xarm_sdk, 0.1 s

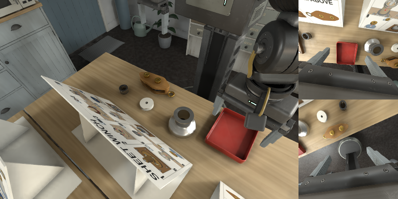R 383 -63 241, 0 0 -100, -4 -100 0, 110. L 525 372 192, 0 0 -100, 0 -100 0, 110. Base. Camera 795 387 546, -39 -50 -78, -73 68 -8
right.set_servo_cartesian([383.2, -62.7, 241.4, 180.0, 0.0, -2.1])
right.set_gripper_position(850)
left.set_servo_cartesian([525.0, 372.0, 192.1, 180.0, 0.0, 0.0])
left.set_gripper_position(850)
base.move(0.0, 0.0, 0.0)

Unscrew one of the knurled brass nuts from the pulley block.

right.set_servo_cartesian([387.2, -60.9, 236.3, 180.0, 0.0, -12.1])
left.set_servo_cartesian([524.5, 371.8, 192.5, 180.0, 0.0, 0.0])
